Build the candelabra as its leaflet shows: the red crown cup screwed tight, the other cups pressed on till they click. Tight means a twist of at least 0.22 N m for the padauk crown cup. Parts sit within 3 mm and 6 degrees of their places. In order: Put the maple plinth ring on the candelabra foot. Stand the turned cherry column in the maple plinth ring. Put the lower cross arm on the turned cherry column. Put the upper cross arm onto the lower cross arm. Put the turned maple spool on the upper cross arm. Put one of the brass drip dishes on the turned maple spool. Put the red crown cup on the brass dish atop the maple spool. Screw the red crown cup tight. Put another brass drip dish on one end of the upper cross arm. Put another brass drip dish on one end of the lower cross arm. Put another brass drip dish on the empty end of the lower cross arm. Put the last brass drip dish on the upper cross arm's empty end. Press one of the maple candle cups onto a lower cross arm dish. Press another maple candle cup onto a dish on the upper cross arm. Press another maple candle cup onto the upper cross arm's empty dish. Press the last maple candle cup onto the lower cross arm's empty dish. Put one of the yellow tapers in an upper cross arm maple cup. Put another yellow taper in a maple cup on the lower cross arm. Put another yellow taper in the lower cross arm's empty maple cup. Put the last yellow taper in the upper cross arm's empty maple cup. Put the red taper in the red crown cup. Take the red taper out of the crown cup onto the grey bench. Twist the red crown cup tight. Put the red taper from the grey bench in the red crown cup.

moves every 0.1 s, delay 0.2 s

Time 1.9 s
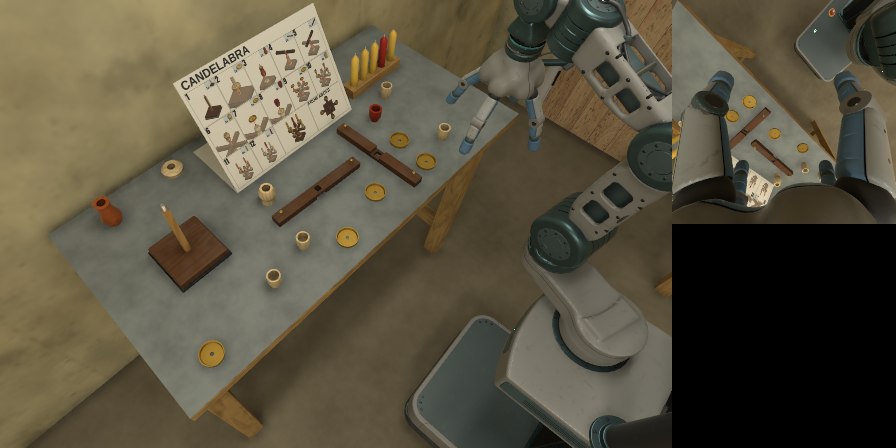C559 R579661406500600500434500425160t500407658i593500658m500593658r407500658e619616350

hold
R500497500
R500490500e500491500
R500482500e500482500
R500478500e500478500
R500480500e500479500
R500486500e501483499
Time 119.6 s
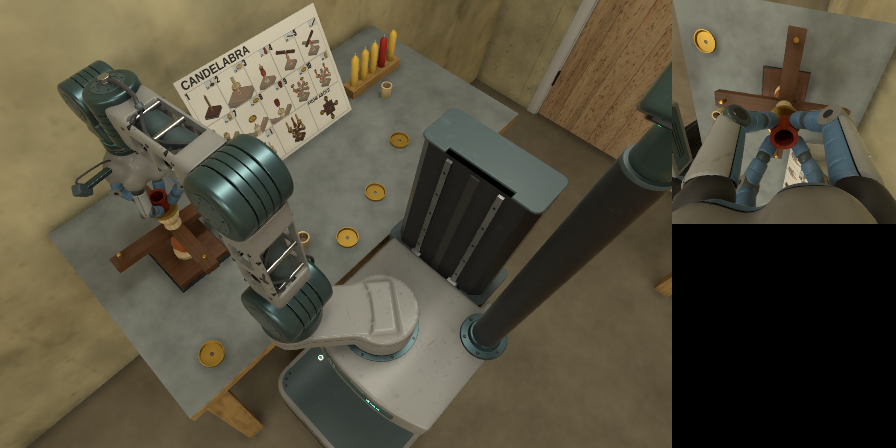C559 R417677369500600500467500594029t500477657i524500657m500525657r476500657e474606325

R500499501500448500500t500519491i473500485m500472485r530500484
R500499501500448500500
R499499500500447500500r529500484
R499499500500447500500
R499499500499448500500
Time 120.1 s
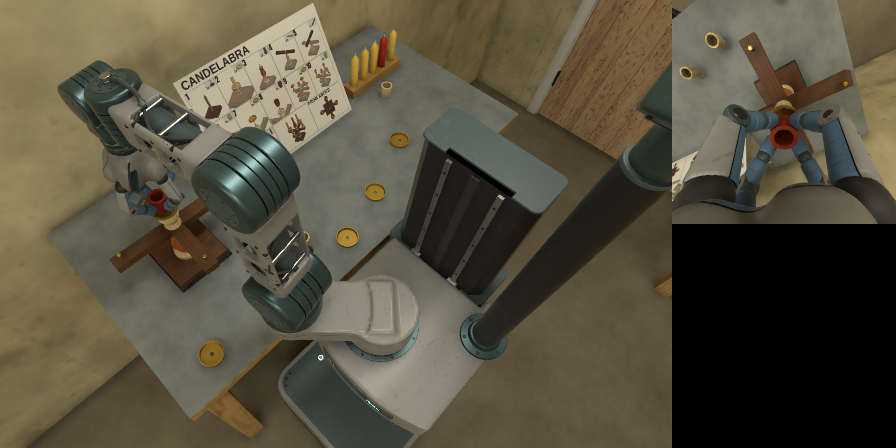C559 R417677369500600500404500527028t500477657i524500657m500524657r476500657e476606328

R499499500500460500500
R499499500500480500500
R499499500500494500500
hold
hold
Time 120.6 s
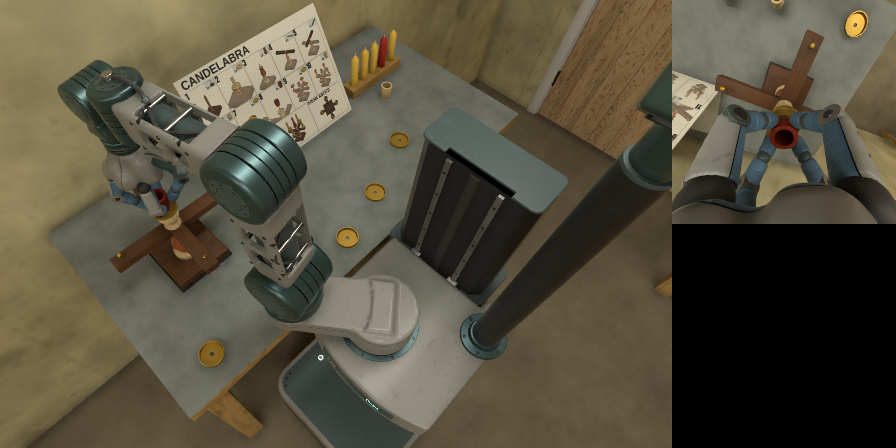C559 R417677369500600500407500462028t500477657i524500657m500524657r476500657e477605330

Rt500510496i486500493m500485493r516500493
Rt500501500i501500500m500500499r501500500
Rt500498500i502500500m500502500r498500500
Rt500496500i504500500m500504500r496500500
Rt500489500i510500500m500510500r489500500
Rt500488500i511500500r489500500
Rt500492500i507500500r492500500
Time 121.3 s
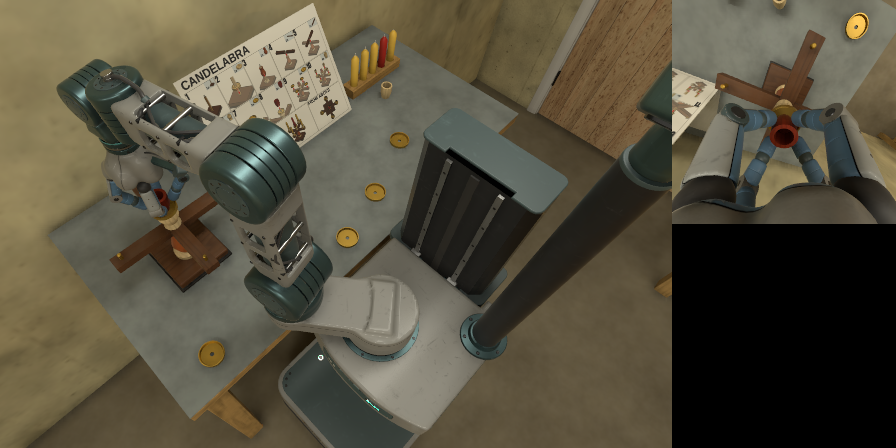C559 R417677369500600500408500462039t500471657i529500657m500529657r471500657e477605330

Rt500498500r497500500
hold
hold
R501493500
R501481500
R505473499500501500500
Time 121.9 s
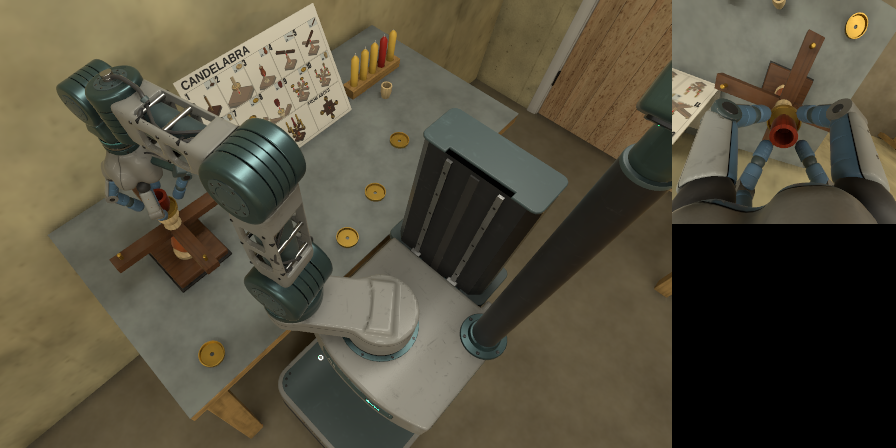C559 R417676369500600500407500462053t500464657i536500657m500536657r464500658e477605330

R514474497500503500500
R526483492500505500500
R539496487500508500500
R540511480500511500500
R531524475499514499500
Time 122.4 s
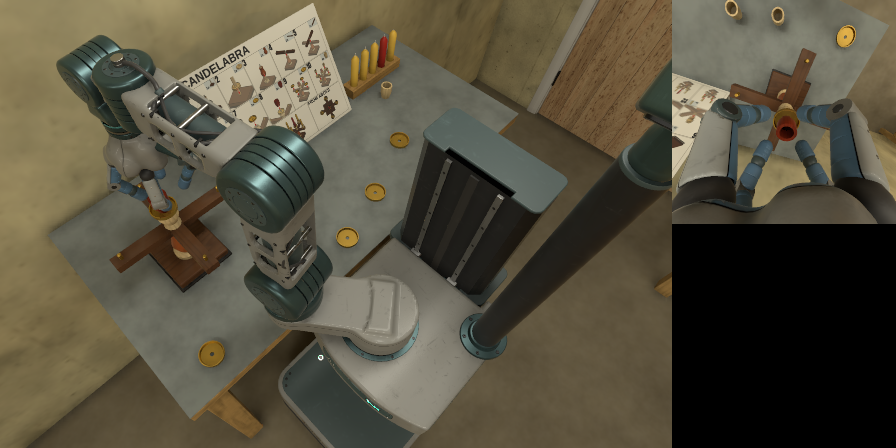C559 R428666366499600501405500469053t500464657i536500657m500536657r464500658e487605324

R514535470499520499500t500496500i504500500m500504500r496500500
R496541467500527499500
R482537468500534499500m500504501
R472527473500538500500
R467516484500540500500
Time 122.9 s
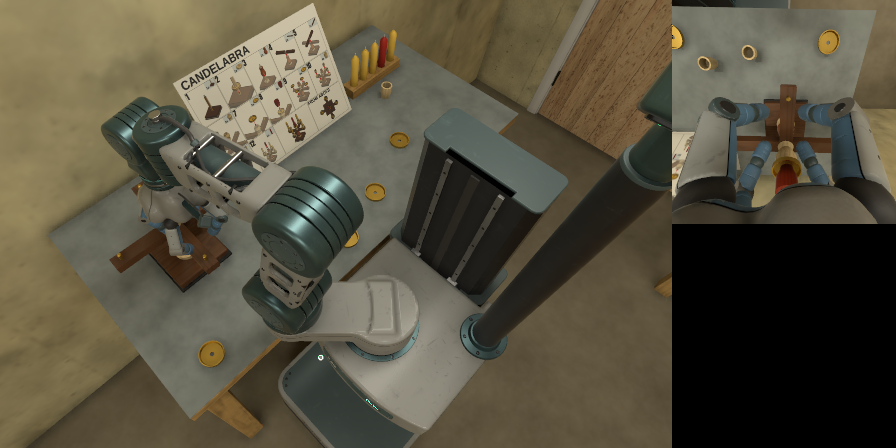C559 R432684350500600500401500511060t500460657i540500657m500540657r460500658e492606312

R465507494500541500500
R466502503500541501500
R469500508500541501500
R472499510500541501500
R473500511500541501500
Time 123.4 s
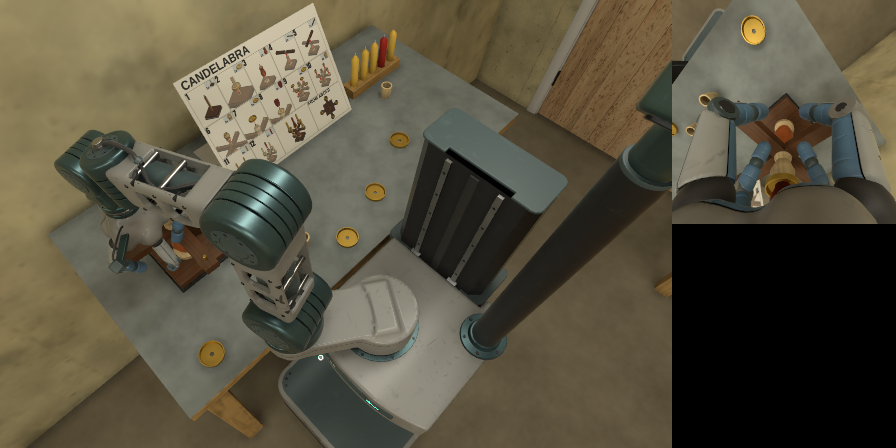C559 R415688347501600500435501576062t500460657i540500657m500541658r460500658e477606316

R474500512500539501500
R474500513500538501500
R480501511501529501500
R491501506501514501500
hold
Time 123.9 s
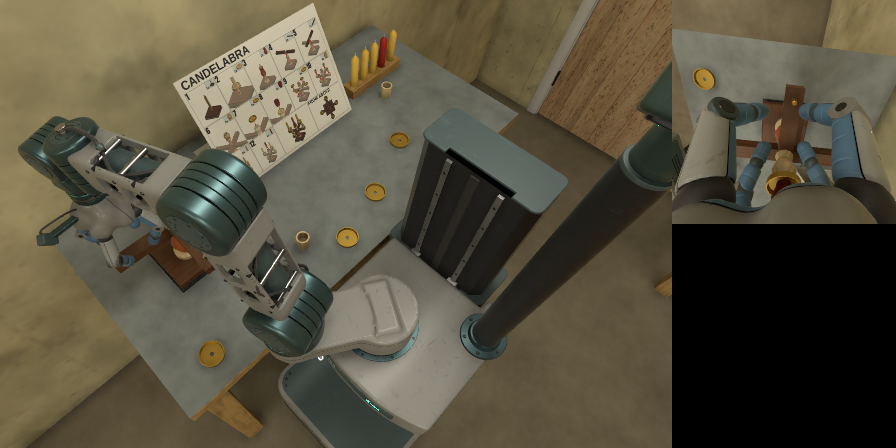C559 R402688353501600500498500600062t500460657i540500657m500541658r460500658e464609321

hold
R500500500
R500507500
R500519499
R500527499
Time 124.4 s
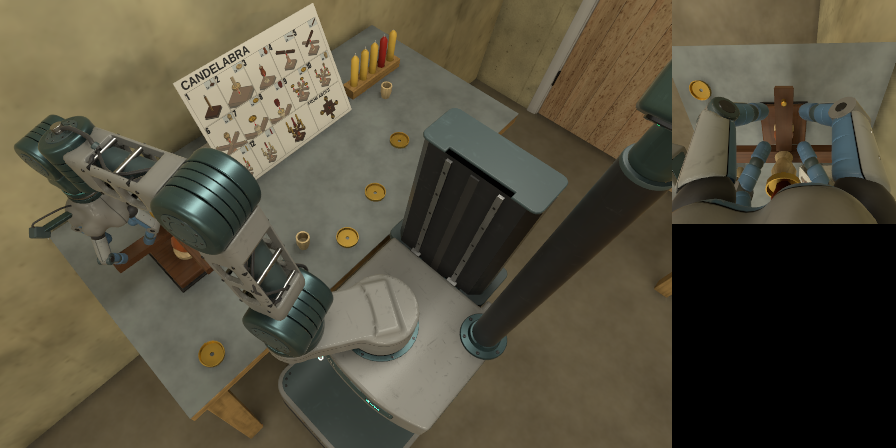C559 R401689354500600500501500600062t500460657i540500657m500541658r460500658e464609321

R500527500
R500518500
R500508500
hold
hold
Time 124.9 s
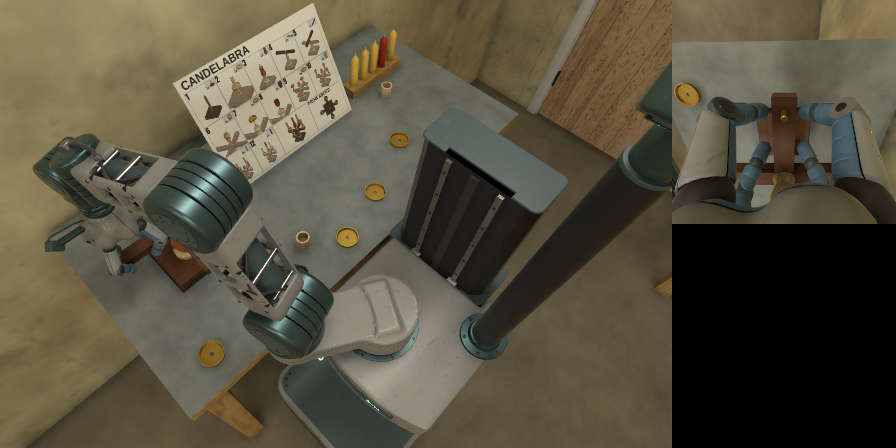C559 R401700354500600500501500600062t500460657i540500657m500541658r460500658e461610322

Rt500505500i496500500m500494500r505500500
hold
Rt500505500i496500500m500494500r505500500
Rt500505500i496500500m500494500r505500500
Rt500505500i496500500m500494500r505500500
Rt500505500i496500500m500494500r505500500
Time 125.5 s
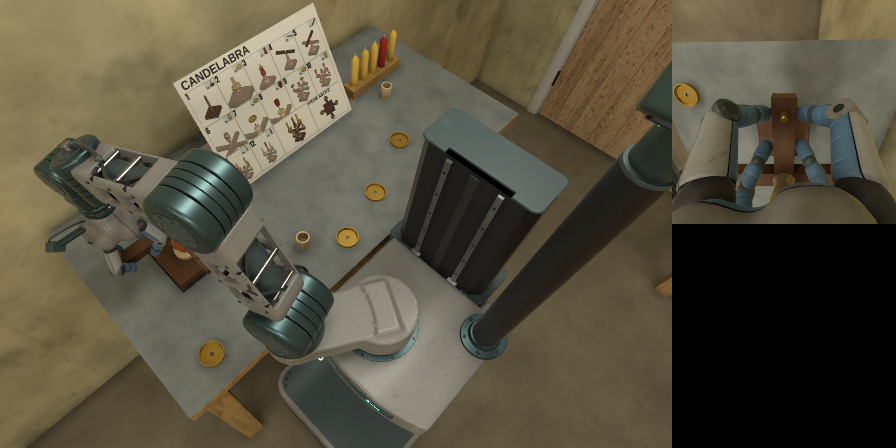C559 R401700354500600500501500600051t500465657i536500657m500535658r465500658e462610322

Rt500499500i496500500m500499499r501500500
Rt500503499i496500499m500493497r505500498
Rt500508497i489500496m500486494r512500495
Rt500513495i483500493m500480492r519500492
Ri483500493m500480492
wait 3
R501500499
R502500498499498500500
R502499498499497500500
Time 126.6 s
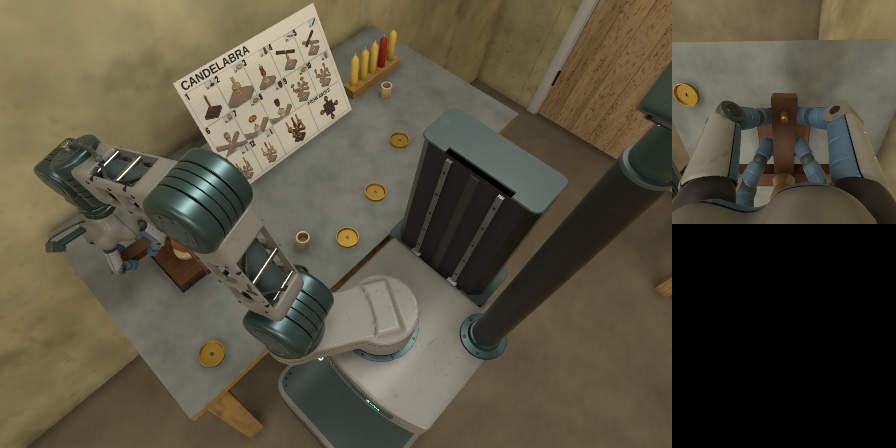C559 R401700354500600500501500600042t500470657i531500657m500531657r469500657e462610322

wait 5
Rt500506498i492500497m500490497r509500497
Rt500501500i501500500m500499500r500500499
Rt500498500i502500500m500502500r498500500
Rt500496500i504500500m500504500r496500500
Rt500492500i507500500m500508499r492500500
Rt500491500i509500500m500509499r491500500
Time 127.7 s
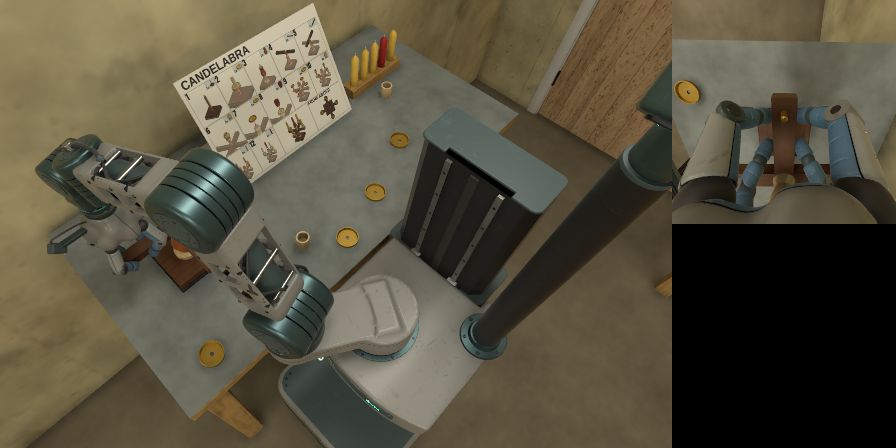C559 R402700353500600500498500600046t500468657i534500657m500533658r467500657e462610322

R500500500t500495500i506500500m500506499r495500500
Ri501500500m500502500
hold
hold
R500492500
R500478500
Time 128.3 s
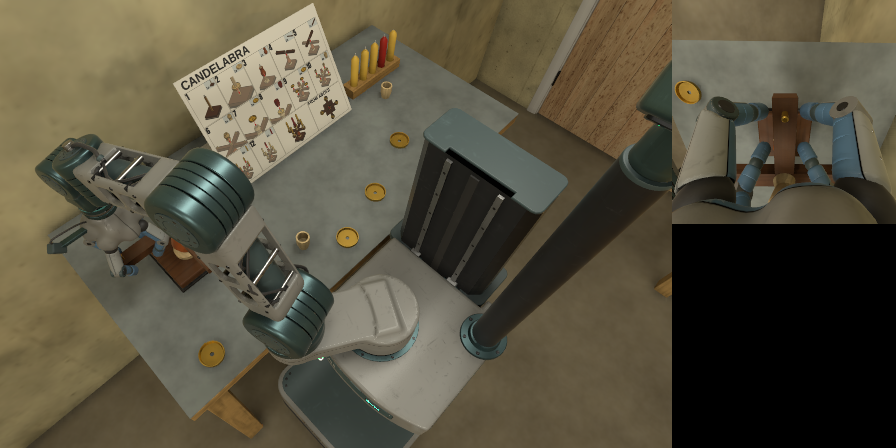C559 R402700353500600500498500600062t500459657i541500657m500541657r460500657e462610322

R501468498501495500500
R504466496500487500500
R509469492500476500500
R516475489500465499500
R522481487500458499500
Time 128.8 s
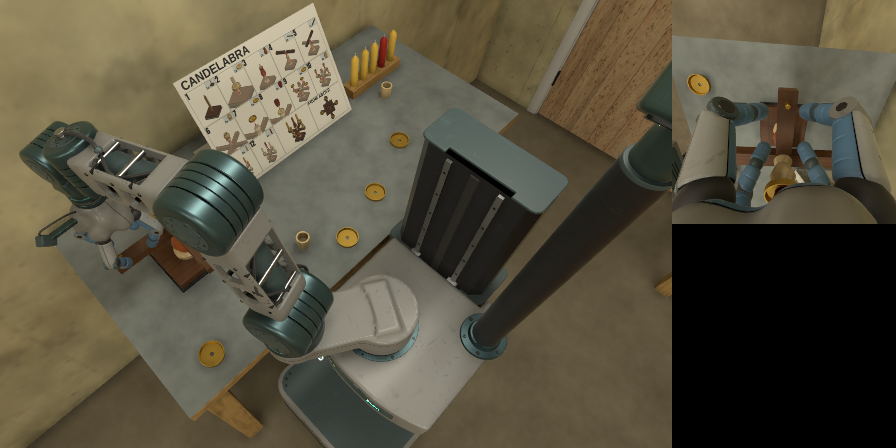C559 R403687352499600500485500599062t500459657i540500657m500541657r460500657e468607319

R526486489500457499500
R531489494500457500500t500504500i496500500m500496500r504500500
R535491500500456499500
R535488510500458499500t500504500m500496500
R530482521499461499500t500501500i500500501m500499500r500500501
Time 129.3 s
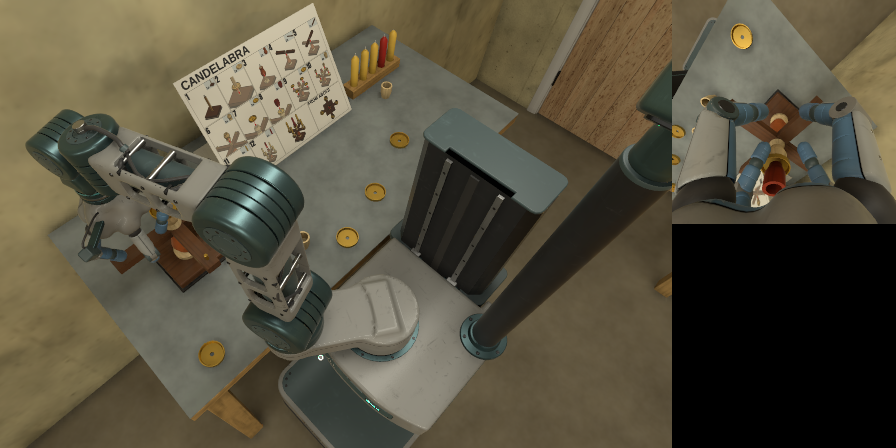C559 R417678347499600500420499560059t500462657i538500657m500539657r461500657e483605314

R516479531499465499500t500507498i489500497m500488497r511500497
R497479539500471499500t500502500i498500500m500498500r503500500
R482485539500478499500t500510497i484500495m500484495r516500495
R474495534500484499500t500499501i501500501m500501501r500500501
R478501523500490500500t500497502i504500502m500504502r496500502
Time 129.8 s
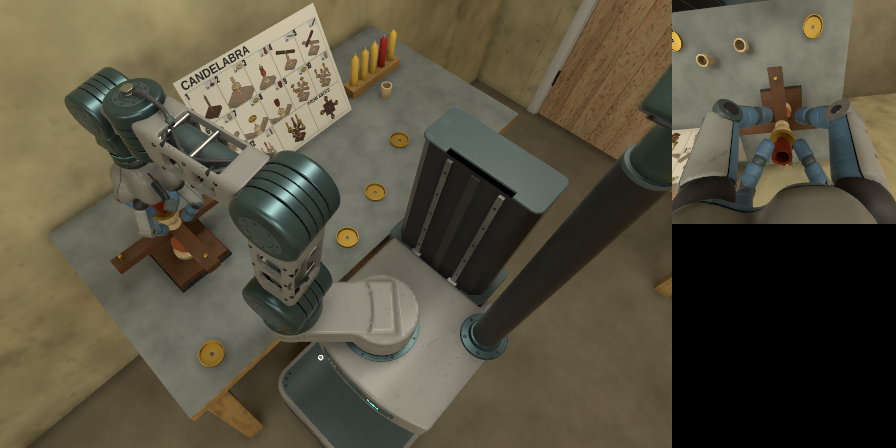C559 R424668361500600500400500501045t500467656i532500656m500532656r468500656e483605323

R488502510
R497500502
hold
hold
R499511501i501500500m500501500r499500500
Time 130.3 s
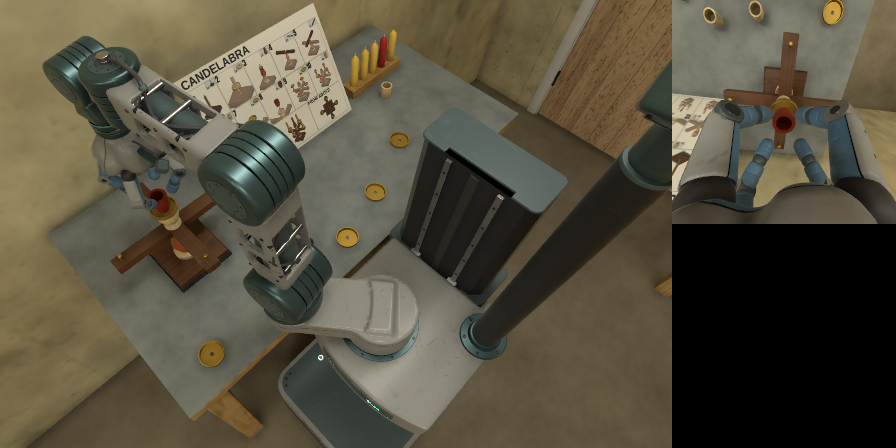C559 R417668369500600500401500488049t500466658i534500657m500534657r467500658e477605329

R499520500
R500522500
R500518500
R500510500
hold
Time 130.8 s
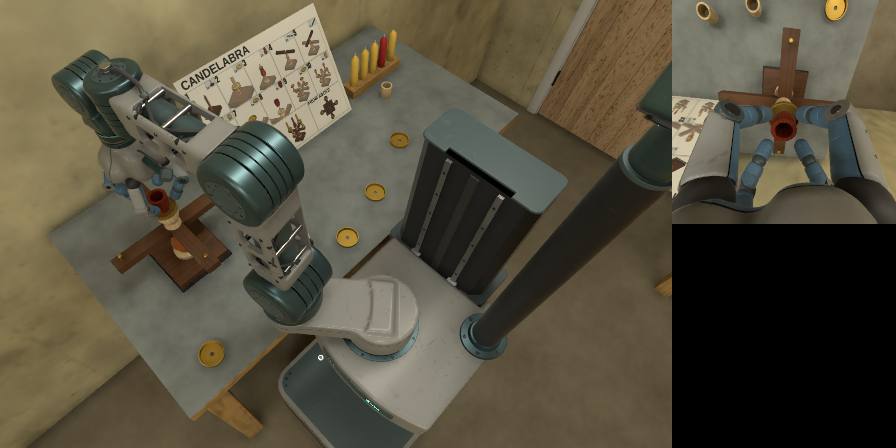C559 R417675369500600500401500488050t500466658i534500658m500534658r466500658e477606329

hold
Rt500506500i495500500m500495500r506500500
hold
Rt500506500i495500500m500495500
Rt500506500i495500500m500495500r506500500
Rt500506500i495500500m500495500r506500500
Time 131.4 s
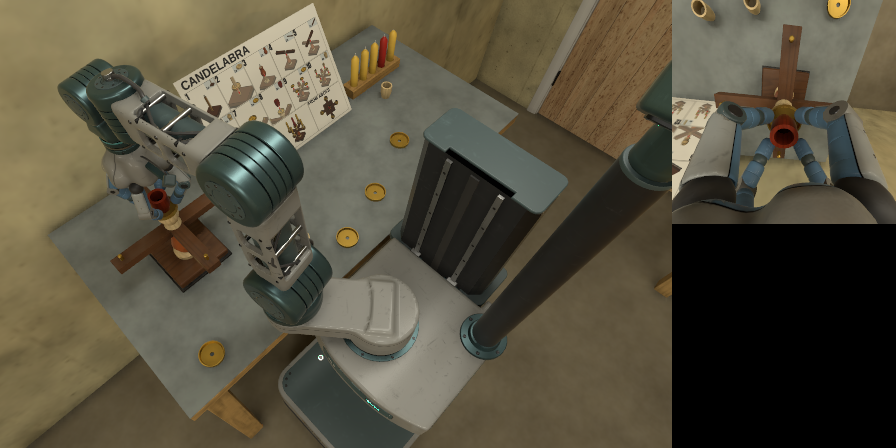C559 R417677369500600500401500488041t500471658i531500658m500531658r470500658e477606329

Rt500502499i495500500m500495500r506500500
Ri495500500m500495500r503500500
Rt500506498i494500498m500495498r506500498
Rt500515494i483500492m500484492r517500491
Rt500518492i478500488m500479489r523500488
Rt500517492i477500488m500478489r524500488
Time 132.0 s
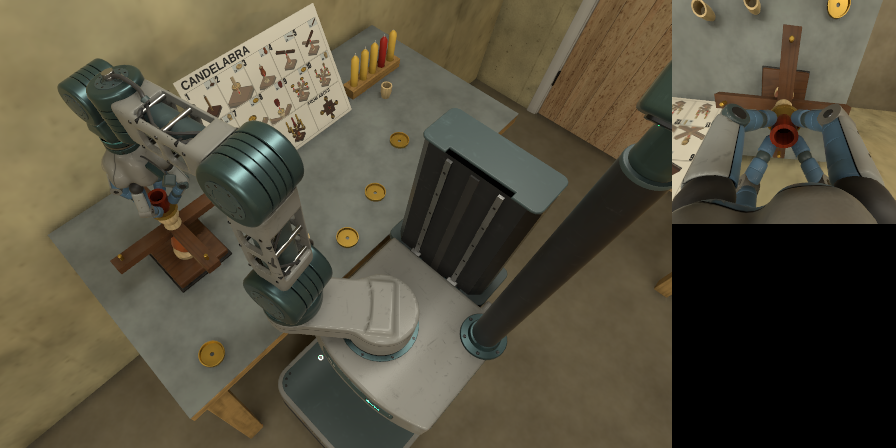C559 R417677369500600500401500488032t500475658i526500658m500525658r475500658e477606329

Rt500519491i475500486m500476487r526500486
Rt500520490i472500485m500473485r528500484
Rt500521490i471500484m500472484r529500483
hold
hold
R500500500500513500500
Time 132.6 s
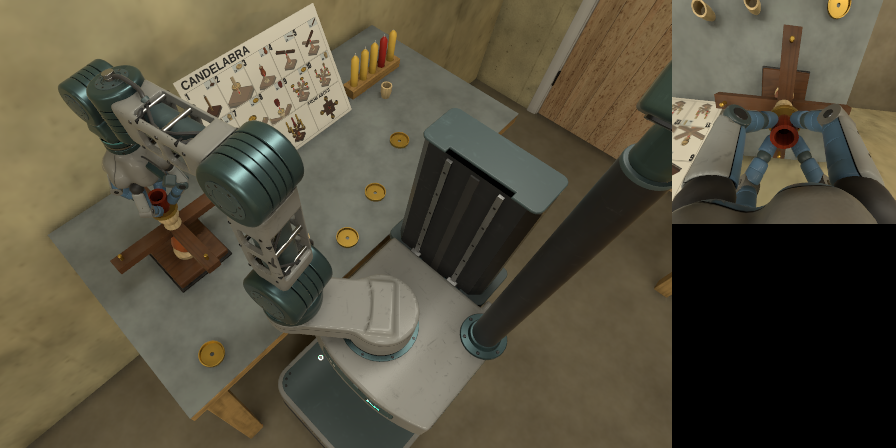C559 R417677369500600500401500488029t500476657i525500657m500524657r477500657e477606329

R500500500500525500500
R500500500500531500500t500519491i474500486m500475487r526500486
R499500500500531500500t500520490i473500484m500473485r528500484
R499499499500531500500t500518491i475499486m500476487r525499486
R499499500500530500500t500520490i473499484m500473485r528499484
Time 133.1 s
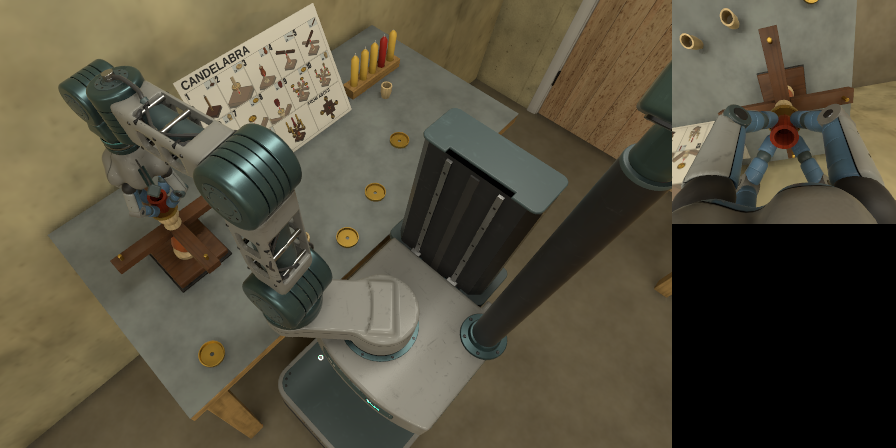C559 R417677369500600500404500529029t500476657i525500657m500524657r476500657e476606327

R499499500500530500500t500521490i471499484m500472484r529499483
R499499500501531500500i471499484r529499483
R499499500501531500500r529499483
R499499500500531500500i472499484r529499483
R499499500500531500500
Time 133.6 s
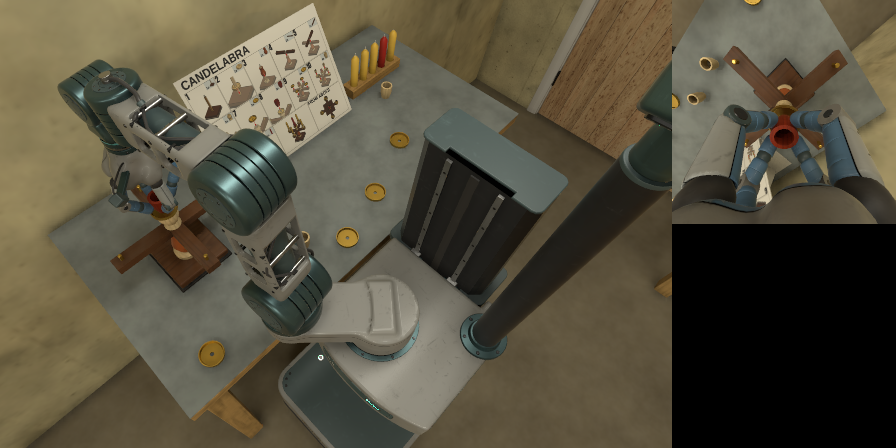C559 R417677369500600500435500576029t500476657i525500657m500524657r476500657e474606326

R499499500500531500500
R499499500500531500500
R499499500500530500500
R499499500501530500500
R499499500501531501500
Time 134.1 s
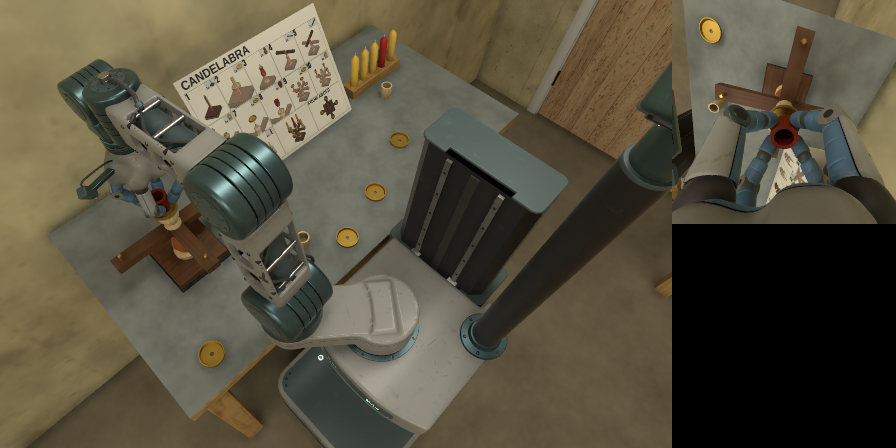C559 R417677369501600499485501599029t500476657i525500657m500524657r476500657e473606325

R499499500500531501500
R499499500500531500500
R499499500500531500500
R499499500500531500500
R499499500500531500500
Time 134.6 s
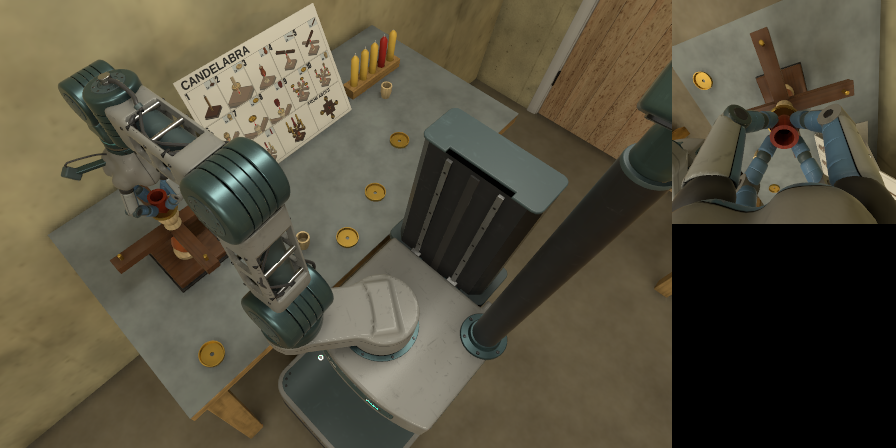C559 R417677369500600500540500592029t500476657i525500657m500524657r476500657e473607323

R499499500500531500500
R499499500501532500500t500520490i471499484r530499483
R499499500501530500500
R499499501500523500500
R499499501500516500500
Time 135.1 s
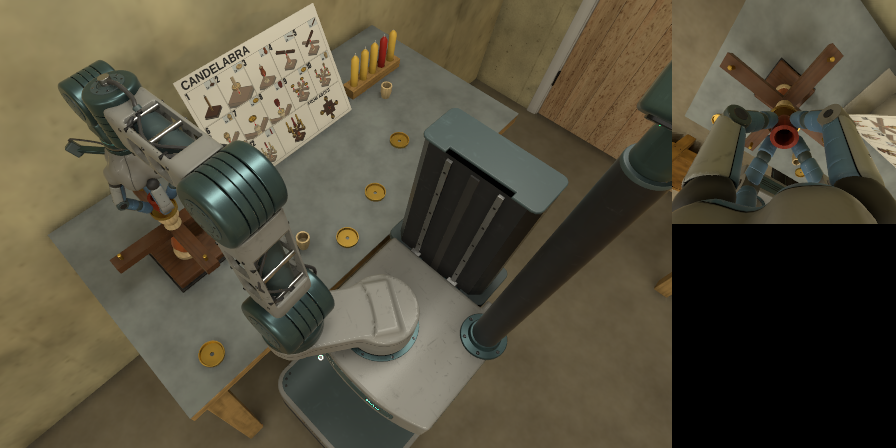C559 R417677369500600500583500556029t500476657i525500657m500524657r476500657e472607322

R499499501500512500500
R500499501500511500500i471499484r530499483
R500499501500511500500i471499484r530499483
R500500500500497500500i471499484r530499483
Ri471499484r530499483
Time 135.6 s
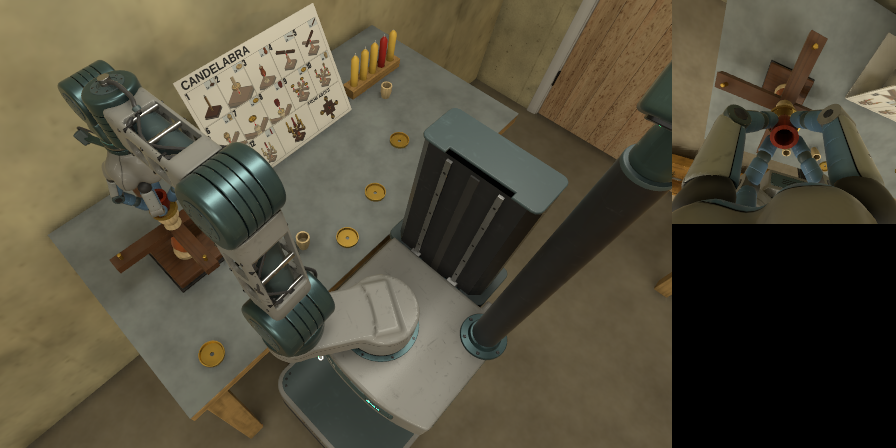C559 R417677369500600499593500536029t500476657i525500657m500524657r476500657e471607322

Ri471499484m499472484r530499483
Ri471499484m499472484r530499483
Ri471499484m499472484r530499483
R500500500500503500500t500521490i469499482m499470482r532499481
R500500500500509500500t500522489i469499481m499469481r532499480
R500500500500511500500t500520491i472499484m499472484r529499483
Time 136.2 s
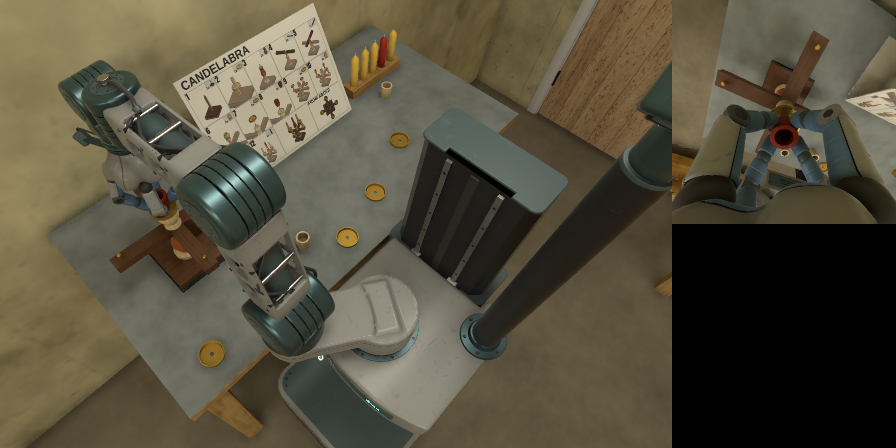C559 R417677369500600500591500542029t500476657i525500657m500524657r476500657e472607322

R500500500500507500500t500522489i469499481m499469481r532499480
Ri468499481m499469481r532499480
Ri468499481m499469481r532499480
Ri468499481m499469481r532499480
Rt500513494i480499490m499480490r520499490
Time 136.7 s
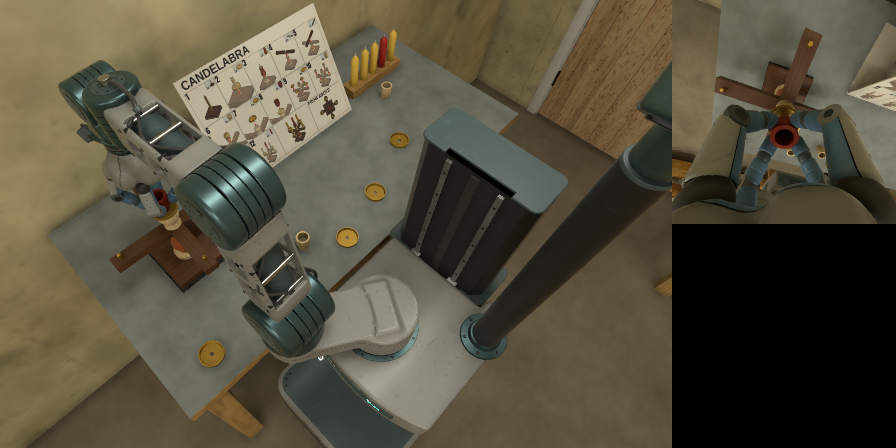C559 R417677369500600500595500532029t500476657i525500657m500524657r476500657e472607322

Rt500502499i496500499m500497499r504500499
Rt500498500i502500500m500502500r498500500
Rt500496500i504500500m500504500r496500500
Rt500492500i507500500m500507500r492500500
R500500500500501500500t500488500i511500500m500512500r488500500
Rt500492500i507500500m500508500r491500500
Rm500504500
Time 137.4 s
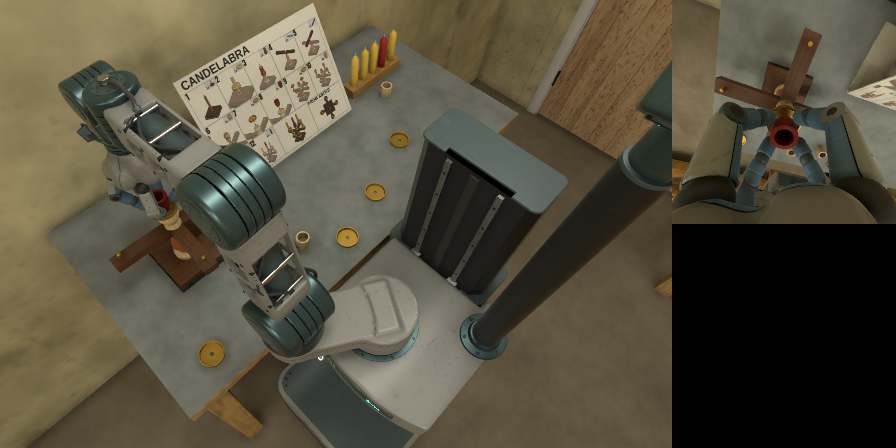C559 R417677369500600500595500531046t500467658i533500658m500532657r468500658e472607322

Rr499500500
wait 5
R500487500
R500474498
R500468487500497500500
R501471472500493500500
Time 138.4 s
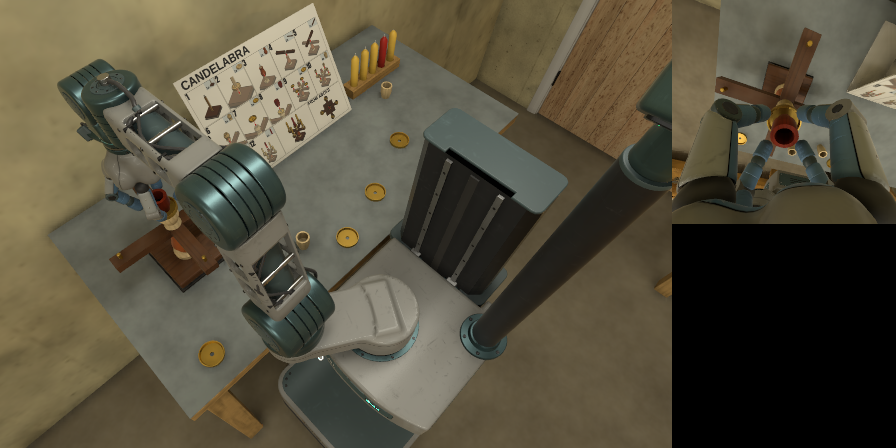C559 R417674369500600500595500531054t500463658i536500658m500536657r463500658e472607322

R499483456500489500500
R496498446500485500500t500496500i504500500m500504500r496500500
R488516446500478499500
R480529454500472499500
R472535472500467500500
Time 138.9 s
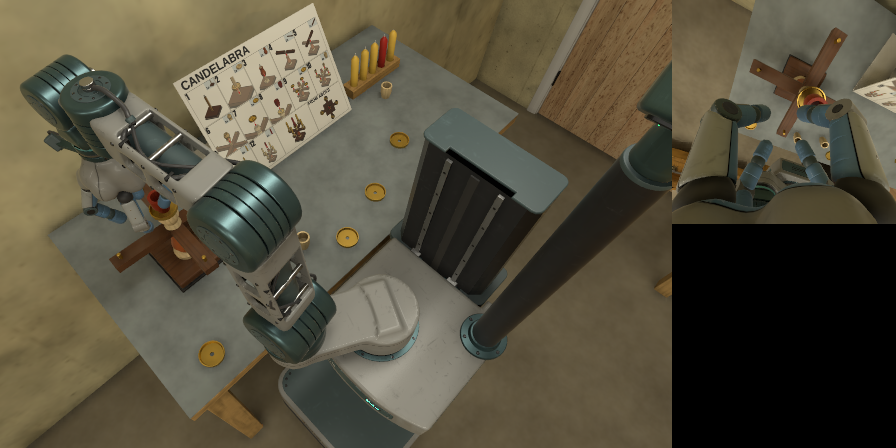C559 R416665349500600500587500549058t500461658i538500658m500538657r462500658e478606311

R468534492499464501500
R472531514499461500500
R480528530500459500500
R490522537500462501500
R498516535499470501500
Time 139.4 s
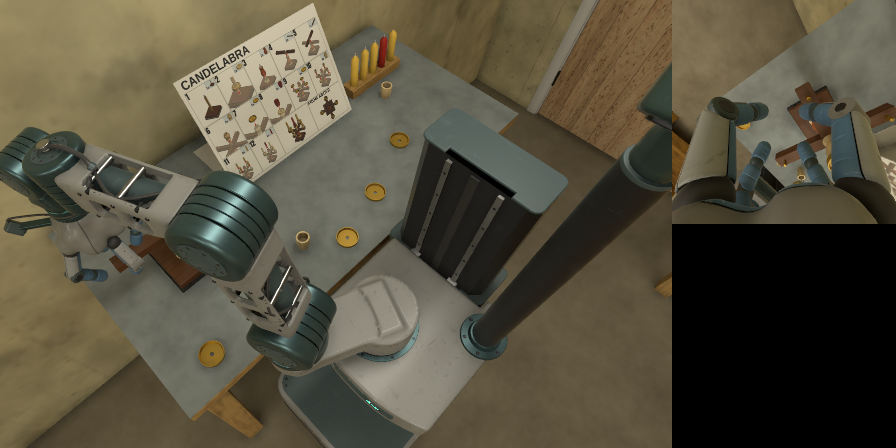C559 R402683342501600500540499592062t500459658i540500658m500540657r460500658e466608316

R501508522500483501500
R501503508500494501500
hold
hold
R500513500500500500500
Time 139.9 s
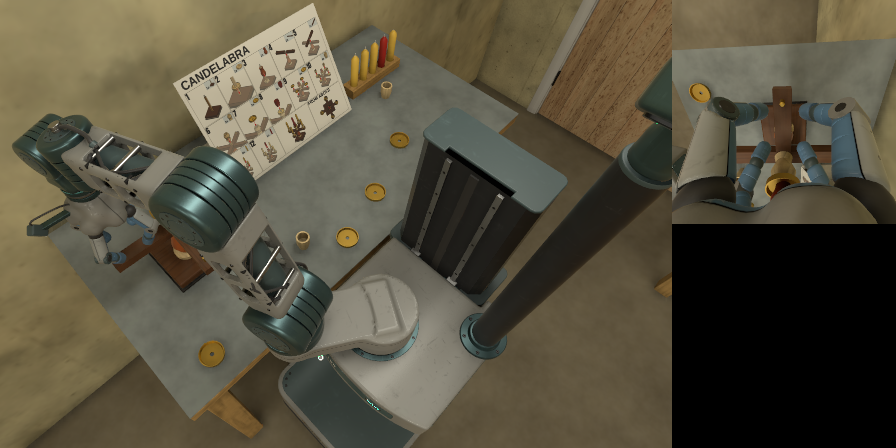C559 R401688354500600500504500600062t500459658i540500658m500540657r460500658e464609322

R501525499500499500500
R501529499
R501524500
R501514500
hold
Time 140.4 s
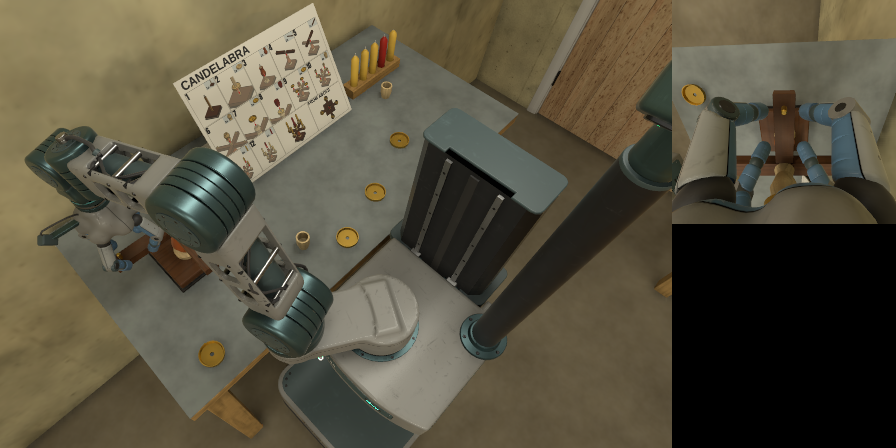C559 R401698354500600500503500600062t500459658i540500658m500540657r460500658e461610323

hold
Rt500505500i495500500m500495500r506500500
hold
Rt500505500i495500500m500495500r506500500
Rt500505500i495500500m500495500r506500500
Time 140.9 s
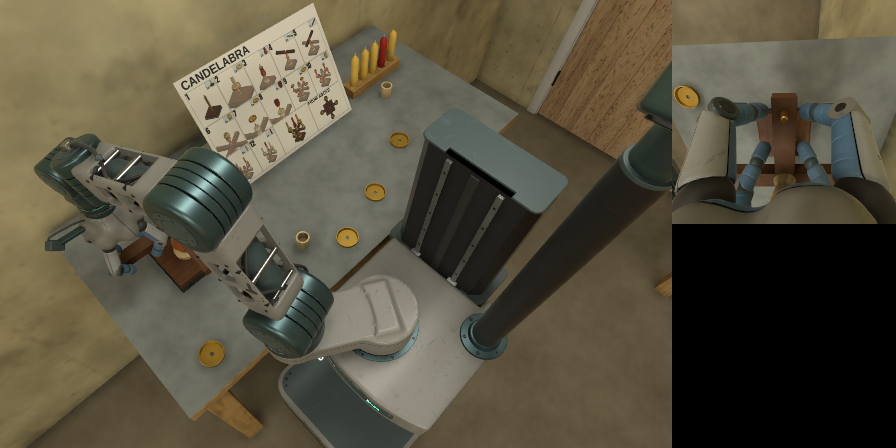C559 R401700354500600500503500600057t500462658i538500658m500538657r462500658e461610323

Rt500505500i495500500m500495500r506500500
Rt500505500i495500500m500495500r506500500
Rt500501499i498500499m500498499r503500499
Rt500506497i490500496m500490496r510500496
Rt500511495i482500492m500482492r518500492
Rt500514495i478500491m500478491r522500490
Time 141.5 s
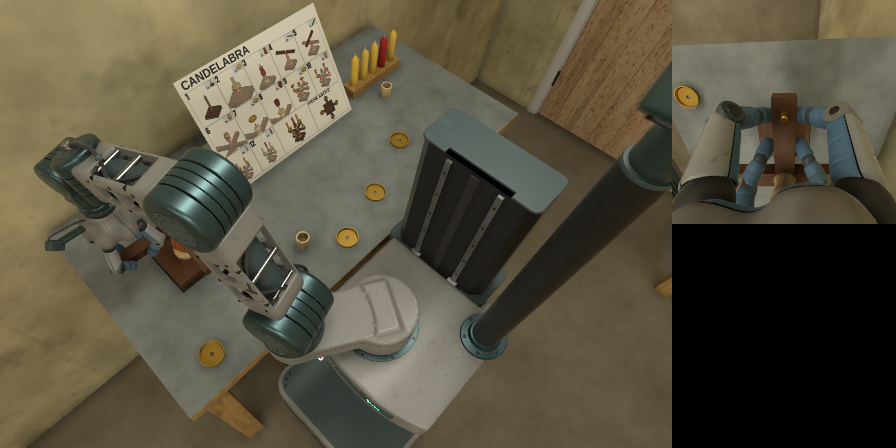C559 R401700354500600500503500600046t500468657i533500658m500533657r469500658e461610323

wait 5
R500499499500499500500
hold
R500499499500499500500
R501499499500498500500
hold
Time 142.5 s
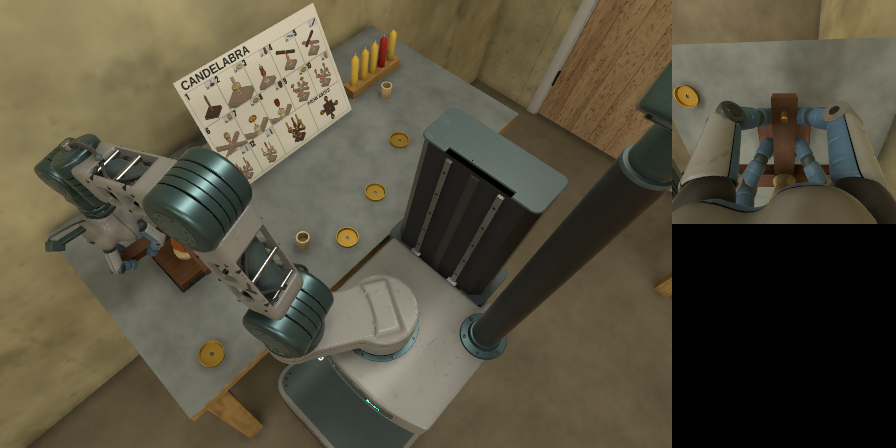C559 R401700354500600500502500600042t500470656i531500657m500531657r470500657e461610323

R501499499500498500500
R501499498
R501499498500498500500
hold
hold
hold
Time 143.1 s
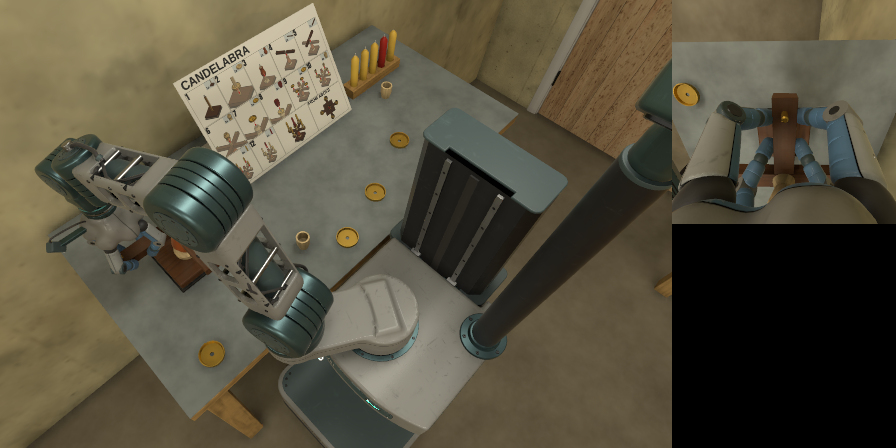C559 R402700354500600500500500600041t500471656i531500657m500531657r470500657e462610322

R500500500500500500500
hold
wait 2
R501499499t500507498i487500495m500488496r513500495
R501499498500498500500t500501499i498500499m500498499r502500499
Rt500498500i502500500m500502500r498500500
